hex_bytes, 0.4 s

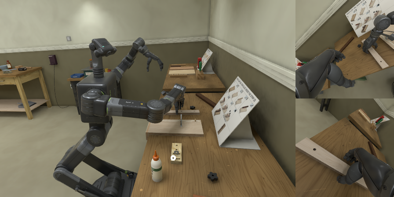R 170 580 1199, 0 100 0, 12 0 99, 64, tips 15 7 124, 21 86 125, 4 86 126, -12 87 122, -27 89 109. L 30 304 1364, 0 100 0, -100 0 4, 85, tips 15 3 125, 21 -96 126, 4 -97 125, -12 -96 122, -28 -97 106. Base. Camera 1466, -3 37 93, 100 7 0

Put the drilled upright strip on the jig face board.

7F67FC8618008008005548008008008008008008008008008008008008008008008008008008008008001FD800800800800800800800800800800800800800800800800800800
